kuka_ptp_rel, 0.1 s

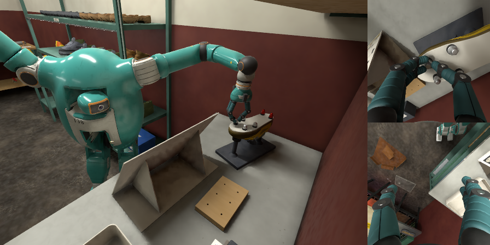R joints -5 147 35 84 -35 101 114, 365 -305 468, 0 0 -100, 0 100 0, 126, tips 0 -75 146, 12 74 147, -12 74 147. L joints 104 144 -102 106 -80 89 73, 147 637 201, -1 0 -100, -3 100 0, 7, tips 0 14 145, 12 -8 146, -12 -11 146. Torso joints 479. Base. Camera 850 334 600, -86 8 -51, 7 100 4

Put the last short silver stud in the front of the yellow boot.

R: PTP_REL {A1 0.01, A2 -0.02, A3 0.00, A4 0.05, A5 -0.01, A6 -0.01, A7 0.02}
L: PTP_REL {A1 0.68, A2 0.07, A3 -0.34, A4 -0.01, A5 -0.34, A6 0.41, A7 -11.87}
L: GRIP(0.0)
